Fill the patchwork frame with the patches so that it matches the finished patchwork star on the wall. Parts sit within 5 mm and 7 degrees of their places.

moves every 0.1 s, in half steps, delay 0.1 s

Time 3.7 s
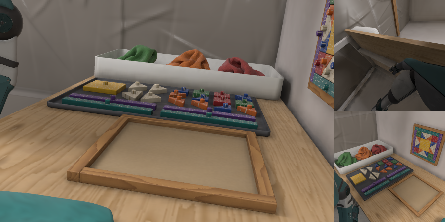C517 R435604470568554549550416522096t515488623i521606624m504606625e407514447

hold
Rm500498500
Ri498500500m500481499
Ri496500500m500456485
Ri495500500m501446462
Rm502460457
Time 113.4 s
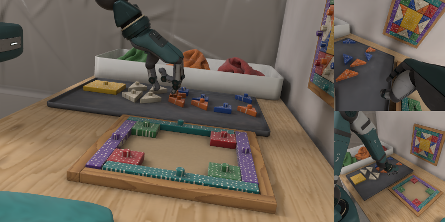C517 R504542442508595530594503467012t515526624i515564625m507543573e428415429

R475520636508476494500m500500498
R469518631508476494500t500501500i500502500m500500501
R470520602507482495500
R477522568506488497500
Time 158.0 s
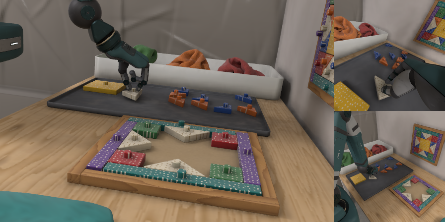C517 R484550476503593538600500493001t515533625i516557626m506544569e431419445

R500472500
R500490500
hold
hold
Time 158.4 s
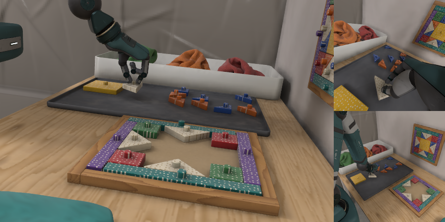C517 R484546476503593538600500493001t515533625i516557626m506544569e426415443

R508478494497500500500
R520460483496500499500t501505499
R547462454487500496500
R572476423479500497500
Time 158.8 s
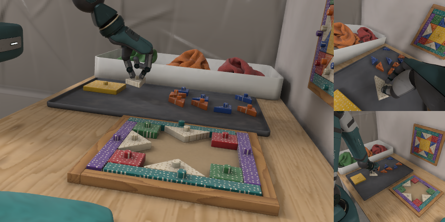C517 R487541473503593535600499493002t515533625i516557626m506544569e423413441

R584482401476502497500
R579482388476502497500
R570484380474502499500
R564488378476500500500
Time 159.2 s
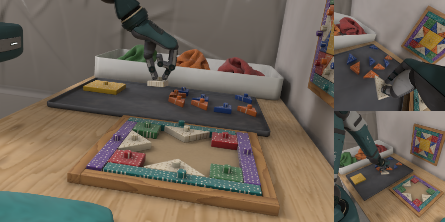C517 R501538456505597522600496493002t515533625i516557626m506544569e424413434

R556488375476500500500
R547490373476500503500
R540494369476500503500
R534498364478500504500
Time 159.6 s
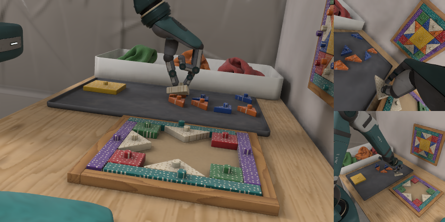C517 R513535432505600505600496493002t515533625i516557626m506544569e427415427

R525500361478500504500
R517502362479500505500
R507514372481500507500
R501526391485500505500t501506498i500496499
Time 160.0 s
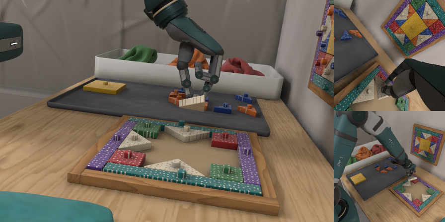C517 R519535405501600490600498494002t515533625i516557626m506544569e431417419

R496546432489500503500
R496556469
R498550487
R501534487500502500500
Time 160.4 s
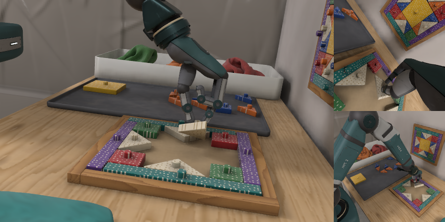C517 R519544390499598483600500494001t516534624i516558626m506544569e437422413

R499524486500504500500
R499520486
R501518487499502499500
R501518487500502500500
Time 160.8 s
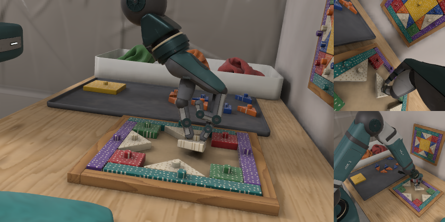C517 R520549387498598483600500493001t516534624i516558626m506544569e441426410

R508514488500502500500
R515508492
R512504495
hold
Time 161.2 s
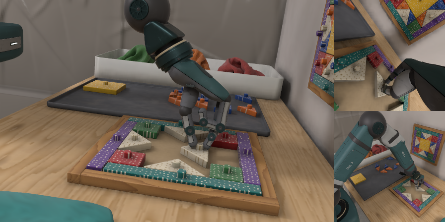C517 R521552386498598483600500492001t516534624i516557626m506544569e443428409

hold
R500502500
R503502500500502500500
R515500498504506498500
R529498494507508498500
R545500492
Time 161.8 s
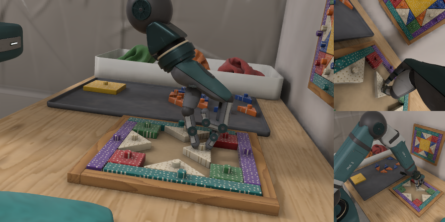C517 R523552385499599484600500490001t516534624i516557626m506544569e444429409

R551502492
R545502495
R535504497
R520502499
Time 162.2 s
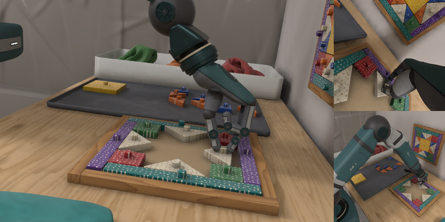C517 R531552384498599486599500488001t516534624i516557626m506544569e448433408

R507502501500500500500
hold
hold
Rt501503499i500498499
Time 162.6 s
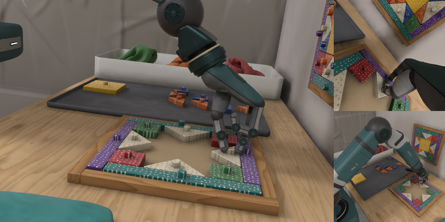C517 R535552384498599487599500488001t515534624i516557626m506544569e449434408

Rt501500500i500501500
Rt500498500i500502500
Rt500496500i499505500
Rt500496500i499505500
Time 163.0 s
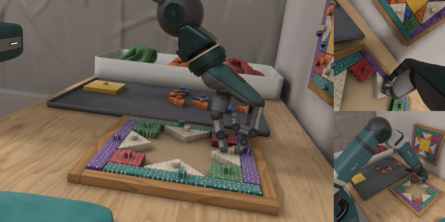C517 R535552384499599487599500488004t515532624i516558626m506544569e449434408

hold
Rt501497500
Rt501497500i500502500
Rt501497500i500503500
hold
Ri499503501
Rt500498501
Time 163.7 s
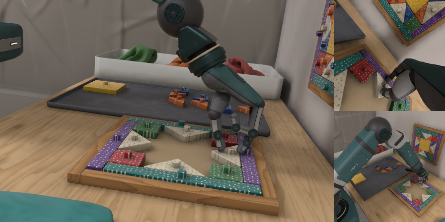C517 R535552384498599487599500488009t515528624i516561625m506544569e449434408

hold
R501488501t500496501i499507501m500500502
R506464505i499508500
R515452535504500498500t499500500i500505500m500501503
R530462581511500497500t500503499i500499499m500500502
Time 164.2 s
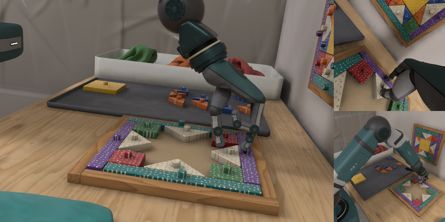C517 R535549384499599487599500488015t515525625i515567626m506544570e448433409

R539478616515500495500m500500502
R540486632518502495500i500497500m500500502
R533490637521502495500t500501500m500500502
R527494643520500496500i500499500
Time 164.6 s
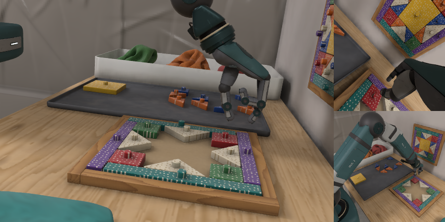C517 R541543402501600495599498488012t515527624i515567625m507544572e448431417

R522502646520500496500
R516506646521500497500
R509510645520500499500
R501510646520500499500
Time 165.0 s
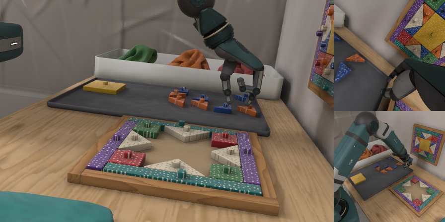C517 R546543435504599511599498487011t515528624i515566626m507544574e450432428

R494514626517500499500
R492522587513500501500
R494522548
R497512521504500498500
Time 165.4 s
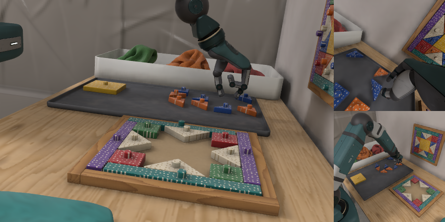C517 R545546459503597522599500487011t515528624i515566626m507544574e452435437

R499504507501500499500
R499500501
hold
R501506501
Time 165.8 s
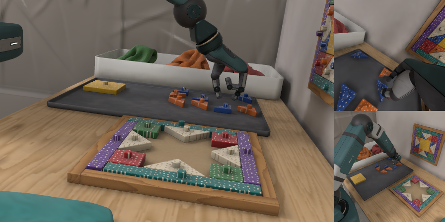C517 R545548462504597524599500487011t515528624i515566626m507544574e452436439

R503520500
R503526500
R500524500
R499516501
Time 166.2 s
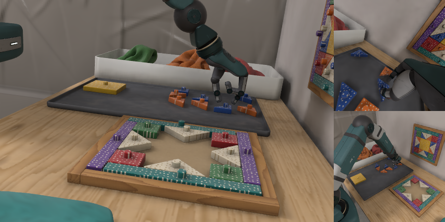C517 R545551462503597524599500487011t515528624i515566626m507544574e454438439

hold
hold
Rt500504500i501495500
hold
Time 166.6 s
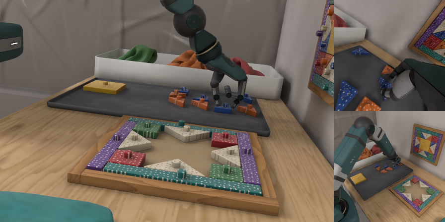C517 R545553462503597524599500487011t515528624i515566626m507544574e455439439

Rt500504500i501494500
Rt500499500i500498499
Rt500502499i500496498m500500499
Ri500497499m500500497
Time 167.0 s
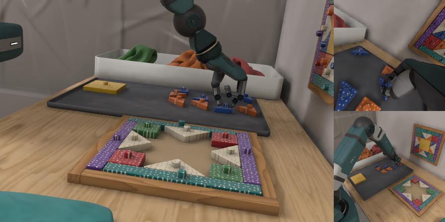C517 R545553462504597524599500487006t516531624i516561626m507544574e455439439

Rt500504499i500497499
Ri500497500m500500497
Rm500500497
R499500499
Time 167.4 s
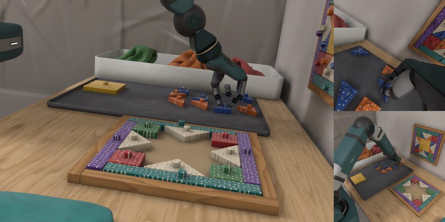C517 R545553462504597524599499487004t516532624i516559625m507544571e455439439

R499498499
R500492500
R501484501
R501470501
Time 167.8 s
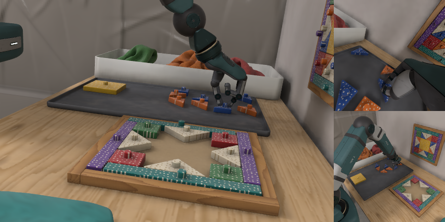C517 R545552462503597524599500487003t515533624i516558625m507544569e454438439

R501460501
R500470500
R500488500i500498499
hold
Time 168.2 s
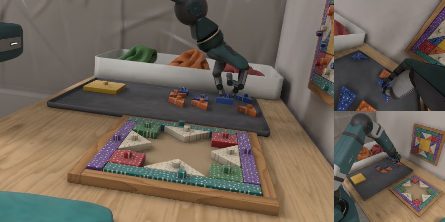C517 R545546462504597524599499487002t515533624i516558625m507544569e452435439

hold
R498482487
R494466468497502500500
R482462427492502500500
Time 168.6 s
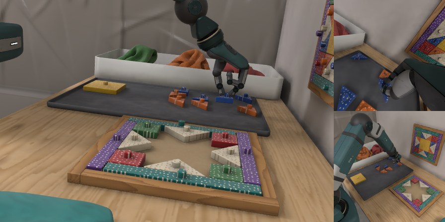C517 R545545462503597523599500487002t515533624i516557625m507544569e451434438

R467472390486502501500
R455480373484502499500
R447486374483502501500
R441490374483502501500
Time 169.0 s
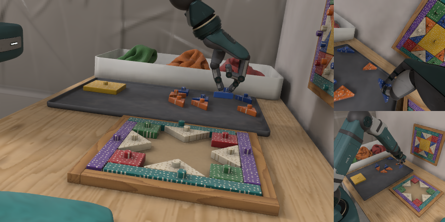C517 R540538442504599516599498486002t515533624i516557625m507544569e445427430

R437492373483504504500
R430496372483504504500
R424500372482502505500t500503500
R419506381482502505500
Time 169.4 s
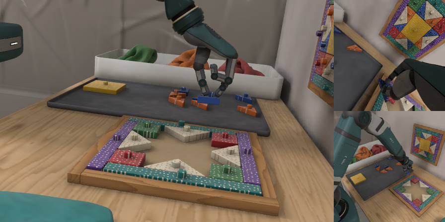C517 R529537420504600506599497484002t515533624i516557625m507544569e436420422

R415508388482502505500
R411512396482502508500
R413520405483502509500
R438542434489502506500
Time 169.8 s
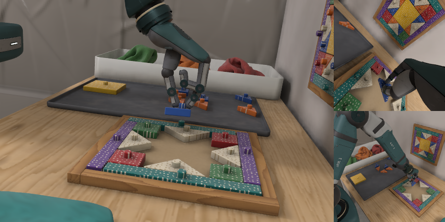C517 R510538394500600491598498483002t515533624i516558625m507544569e429416415

R468560463
R488558481
R494540486499502501500
R494524486
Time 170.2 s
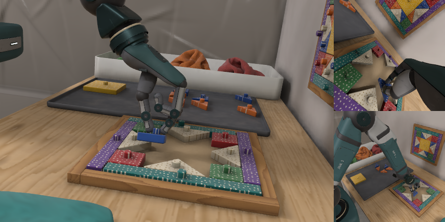C517 R502548385497599486598500482002t515533624i516558625m507544569e432419410

R496518486499504499500
R498512490
hold
Ri500499500
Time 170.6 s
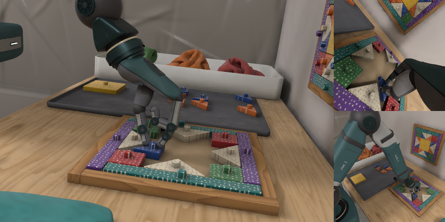C517 R501552382498599486598500480002t515533624i516557624m507544569e435422408

Rt501503499
R497500500
R484500499496494502500
R471500496490490502500
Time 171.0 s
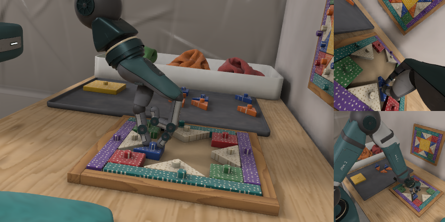C517 R501552382498599486598499480001t516534624i516557625m507544569e435422408

R470500497
R479502497496498502500i500498500
R489504498
hold
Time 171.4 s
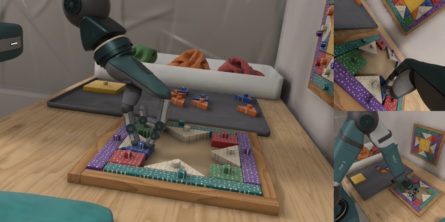C517 R496552382498598481599499484001t516534624i516558625m507544569e433420408

Rt499502500i500497499
hold
R499504499499498501500
R496504499493492502500
R494502500489486503500t500503499
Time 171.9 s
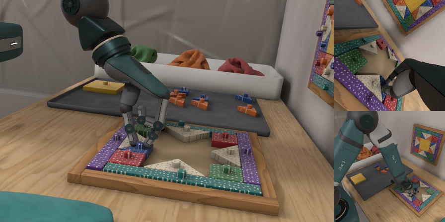C517 R496552382498598481599499485001t516534624i516558625m507544568e433420408

R494502500490488502500
hold
R500502500500500500500
R500502500
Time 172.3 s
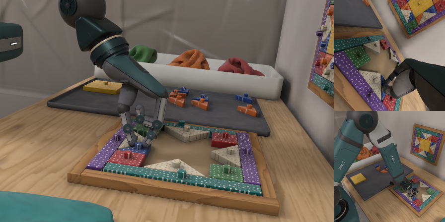C517 R495552382499597475600499492001t516535624i516558625m507544568e433420408

hold
Rt500501500
Ri500499500
Rt500499500i500501500
Rt500497500i500503500
Rt500495500i499505500
Rt500497500
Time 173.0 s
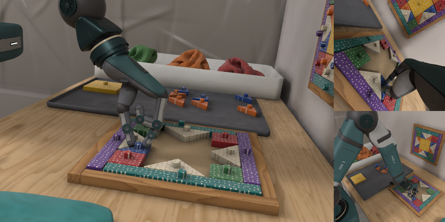C517 R495552382498597475600499491002t516534624i516559625m507544568e433420408

Rt500497500
Ri500503500
hold
hold
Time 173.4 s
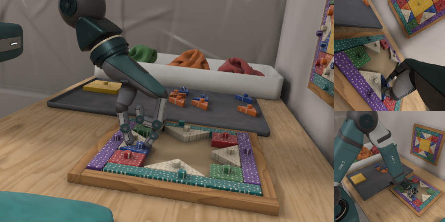C517 R495552382498597475600500491007t515531624i515562625m507544568e433420408

hold
Rt501498500
Ri500499500
R500498500t501498501i499500500
R501480501t501498501
R506462508
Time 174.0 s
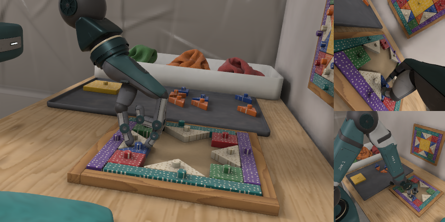C517 R495552382498597475600500491008t516530624i515563625m507544568e433420408

R529458537504494498500t499500500i500501500m500500502
R558466571507490498500i500502500m500499503
R576476592510488498500t499500500m500499504
R578482602513488498500m500500502
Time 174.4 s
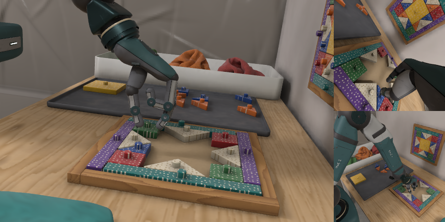C517 R500545389500597478600499495010t516529624i515564625m507543570e429417413

R572486611513488498500m499500502
R569490618513488498500m499501502
R560494621511486499500
R555498625511486499500
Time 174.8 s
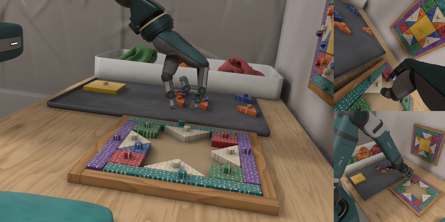C517 R515542410502599486600498504010t515528624i515566625m506543573e433418420

R549506628511488499500
R548512629511488499500
R544514628510488501500
R536512624510490501500
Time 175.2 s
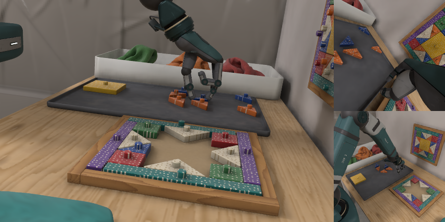C517 R525542435503600493599498513011t515528624i515566625m506544574e439422429

R524512623510490501500
R513512620510490501500
R506518595507492501500
R502522561504494501500
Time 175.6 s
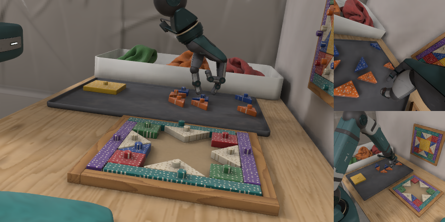C517 R531544457502600499598499519011t515528624i515566625m506544574e444427438

R499518531
hold
hold
hold
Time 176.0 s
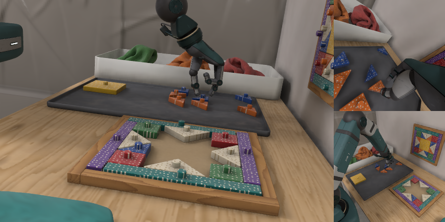C517 R531548468501600502597499523011t515528624i515566625m506544574e446430442

R499512501
R499522504
R500524503
R500518503
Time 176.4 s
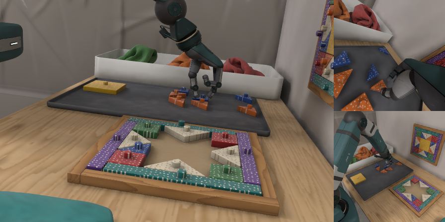C517 R531550469501600502597499523011t515528624i515566625m506544574e447431443

hold
hold
hold
Rt500505500i500496500
hold
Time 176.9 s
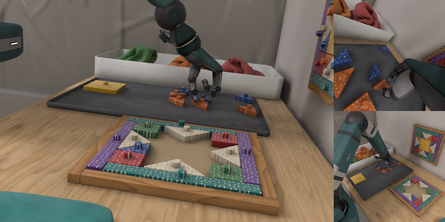C517 R531552469501600502597499523011t515528624i515566625m506544574e448433443

Ri500496500
Rt500504500i500496500
Ri500496500
Rt500504500i501496500
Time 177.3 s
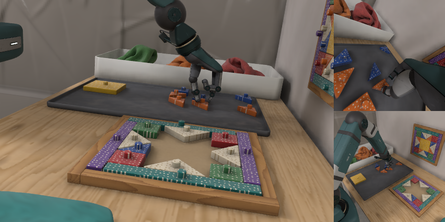C517 R531552469501600502597499523003t515534624i516561625m506544574e448433443

Rt500501499i500498499
Rt500503499i500497499m500500498
Rt500505499i500495499m500500497
Ri501496499
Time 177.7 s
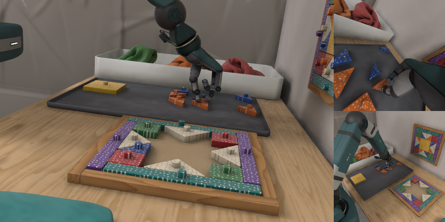C517 R531552469501600502597499523002t515534624i516560625m506544574e448433443

Rm500500497
hold
R500496500
R500488500
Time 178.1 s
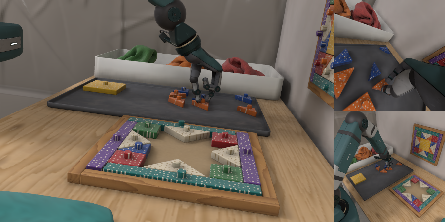C517 R531552469501600502597499523001t515535625i516559625m506544570e448433443

R500476500i500496499m500500498
R500464500
R500466500
R500480500
